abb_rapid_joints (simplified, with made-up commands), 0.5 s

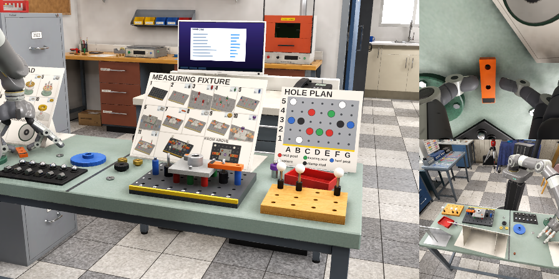R joints -66 73 -11 50 -8 68 52, 412 645 -12, 2 -1 -100, 97 -23 2, 34, tips 0 -30 158, 30 125 157, 0 27 160, -30 125 157. Torso joints 863. Base. Camera -62 -912 440, 62 74 -26, 77 -64 1
MoveAbsJ [-66.3,73.2,-10.5,49.7,-7.9,67.8,52.2], v10, fine, tool0;
g_MoveTo 33.8;
Set_thumb [0.0,-30.0,157.9];
Set_index [30.3,124.6,157.1];
Set_middle [0.0,27.1,159.9];
Set_ring [-30.3,124.5,156.8];
Set_torso [862.8];
Set_base [0.0,0.0,0.0];

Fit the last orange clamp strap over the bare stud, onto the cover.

MoveAbsJ [-66.1,73.5,-10.1,50.2,-7.5,66.4,52.2], v20, fine, tool0;
g_MoveTo 28.7;
Set_thumb [0.0,-25.6,157.7];
Set_index [30.3,124.7,157.3];
Set_middle [0.0,23.2,159.9];
Set_ring [-30.3,124.1,157.4];
Set_base [-0.2,0.0,0.0];
